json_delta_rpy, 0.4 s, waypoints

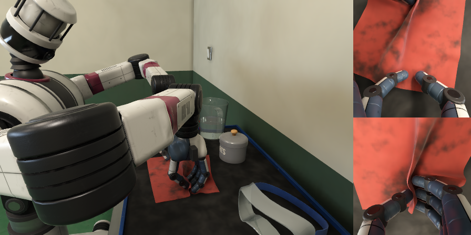R 525 -159 976, 3 0 -100, 98 18 3, 0, tips 0 -6 142, 23 9 145, 0 12 145, -23 9 145. L 495 -6 979, 6 -38 -92, -98 -18 1, 10, tips 0 14 145, 23 -99 133, 0 -14 147, -23 -102 129. Camera 441 -644 1341, 11 93 -34, 99 -12 -1

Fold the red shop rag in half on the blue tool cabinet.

{"right": {"position": {"x": 1.3, "y": -0.7, "z": -1.6}, "rotation": {"roll": -0.1, "pitch": 0.6, "yaw": 0.0}, "thumb": {"thumb_x": 0.0, "thumb_y": -0.7, "thumb_z": 0.8}, "index": {"index_x": 0.0, "index_y": 1.3, "index_z": 0.9}, "middle": {"middle_x": 0.0, "middle_y": -2.2, "middle_z": 0.1}, "ring": {"ring_x": 0.0, "ring_y": 0.9, "ring_z": 0.9}}, "left": {"position": {"x": 2.3, "y": -0.8, "z": -3.9}, "rotation": {"roll": 0.3, "pitch": -0.3, "yaw": 0.1}, "grip": 0.00, "thumb": {"thumb_x": 0.0, "thumb_y": -5.6, "thumb_z": -0.6}, "index": {"index_x": 0.0, "index_y": -3.4, "index_z": -3.3}, "middle": {"middle_x": 0.0, "middle_y": 9.2, "middle_z": -0.2}, "ring": {"ring_x": 0.0, "ring_y": -0.3, "ring_z": -0.3}}}
